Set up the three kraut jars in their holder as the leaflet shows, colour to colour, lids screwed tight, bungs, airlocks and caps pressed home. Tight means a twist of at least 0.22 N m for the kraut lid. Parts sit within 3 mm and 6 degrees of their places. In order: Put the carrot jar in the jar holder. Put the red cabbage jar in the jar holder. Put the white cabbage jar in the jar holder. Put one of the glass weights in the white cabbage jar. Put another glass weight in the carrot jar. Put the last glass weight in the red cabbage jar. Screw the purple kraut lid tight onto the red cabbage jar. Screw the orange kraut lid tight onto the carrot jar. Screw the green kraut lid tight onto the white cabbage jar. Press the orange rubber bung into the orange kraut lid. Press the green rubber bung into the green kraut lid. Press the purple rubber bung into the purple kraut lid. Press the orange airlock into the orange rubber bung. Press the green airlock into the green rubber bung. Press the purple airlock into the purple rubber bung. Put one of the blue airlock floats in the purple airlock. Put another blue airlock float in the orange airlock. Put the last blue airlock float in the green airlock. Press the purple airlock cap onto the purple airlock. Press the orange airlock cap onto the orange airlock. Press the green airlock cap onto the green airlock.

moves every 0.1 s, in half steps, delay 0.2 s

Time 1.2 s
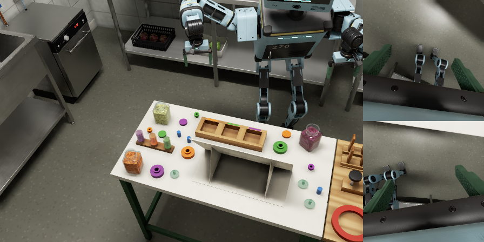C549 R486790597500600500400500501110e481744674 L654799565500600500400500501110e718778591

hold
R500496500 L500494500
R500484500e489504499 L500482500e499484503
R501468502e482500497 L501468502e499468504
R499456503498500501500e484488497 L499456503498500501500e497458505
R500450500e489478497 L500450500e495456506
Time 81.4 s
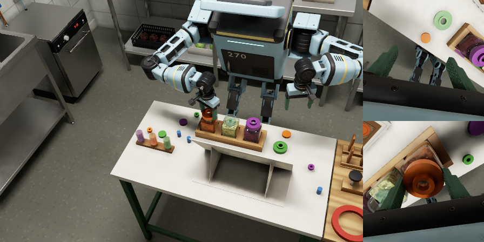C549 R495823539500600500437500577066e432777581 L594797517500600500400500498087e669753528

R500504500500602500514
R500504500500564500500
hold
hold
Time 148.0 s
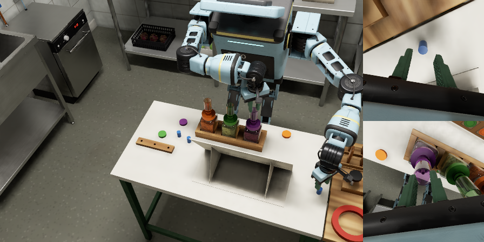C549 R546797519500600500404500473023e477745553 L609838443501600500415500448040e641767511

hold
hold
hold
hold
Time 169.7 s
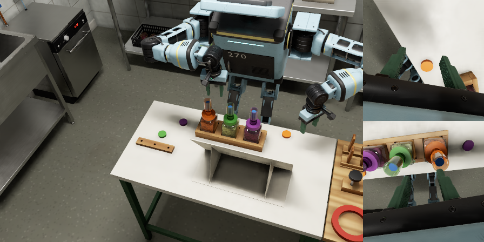C549 R501787538500600499403500525047e437744574 L608826511500600500415500447062e679759540

R389552551503500501508e433536605
R403572543
R420590537
R438610528
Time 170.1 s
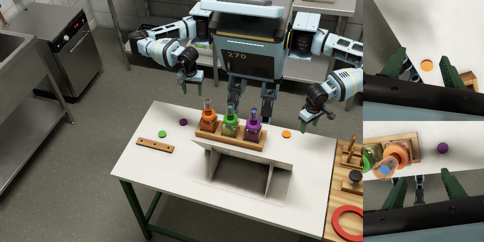C549 R476796550500600500403500525062e419750597 L608826511500600500415499447062e679759540

R454622520
R469630514
R480628510e500544517
R489606504e502534506
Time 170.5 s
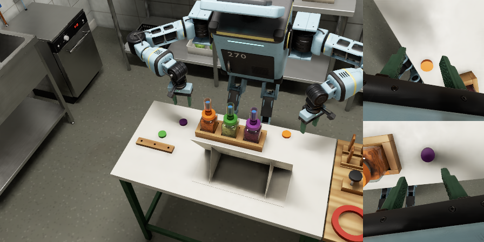C549 R463822556500600501403500525062e413761613 L608826511500600500415500447062e679759540

R494576502e504526499
R498542501
hold
hold
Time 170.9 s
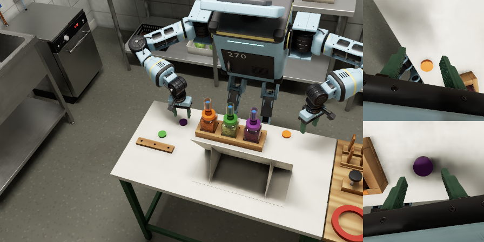C549 R461843557500600501403500525062e413770615 L608826511500600500415500447062e679759540

hold
R501524497
R500546496
R499548498
R500536500498500501500
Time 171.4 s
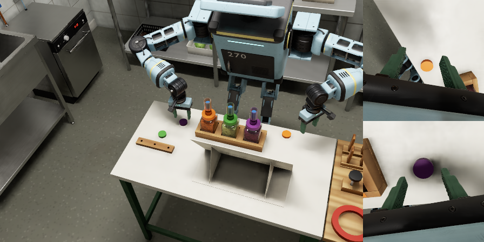C549 R461845557500600500403500525062e414771615 L608826511500600500415500447062e679759540

R501520502
R500506500
hold
R500498500500500500470
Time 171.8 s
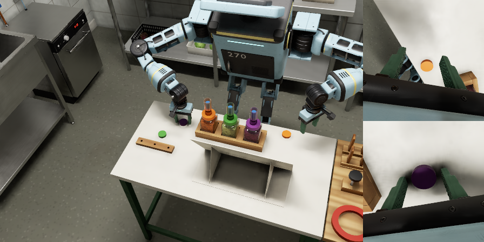C549 R461853557500600500403500525062e414775614 L608826511500600500415500447062e679759540

R500498500
hold
hold
hold
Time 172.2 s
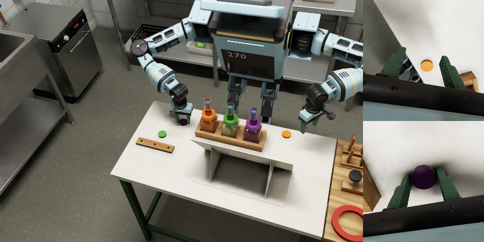C549 R461853557500600500403500525043e414775614 L608826511500600500415500447062e679759540

hold
R500492500500500500509
R500476500
R502438499500500500509
R506404498500500500509e493458503
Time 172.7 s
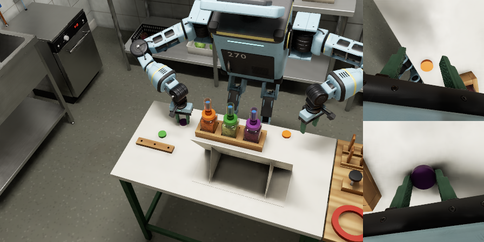C549 R461852557500600500403500525042e414775614 L608826511500600500415500447062e679759540

R511382496502500499509e494448496
R517372494502500499509e498450488
R525372488502500499509e501452476
R537374484502500499509e508452460
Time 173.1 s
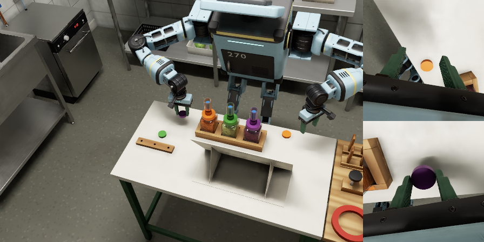C549 R462833556500600499403500525043e413767614 L608826511500600500415500447062e679759540

R553380477e518450442
R568392472500500500509e531450424
R581410465e543454411
R594430460e555456404
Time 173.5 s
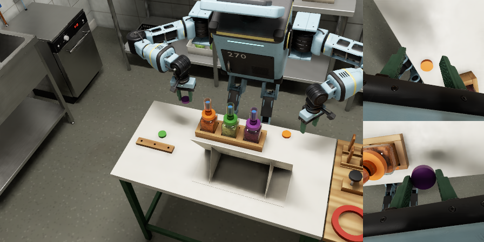C549 R470805553500600499403500525043e415756606 L608826511500600500415500447062e679759540

R605452456e570464398
R614472450e578472402
R619490448e591482403
R621500447e601488410
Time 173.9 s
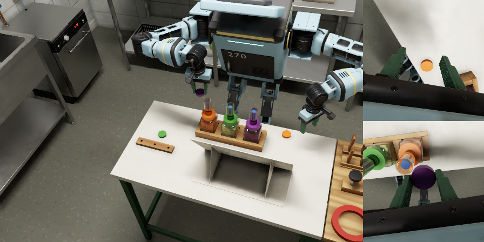C549 R491789544500600500403500525043e427746585 L608826511500600500415500447062e679759540

R623506447e605490421
R622504445
R622506445
R617510449
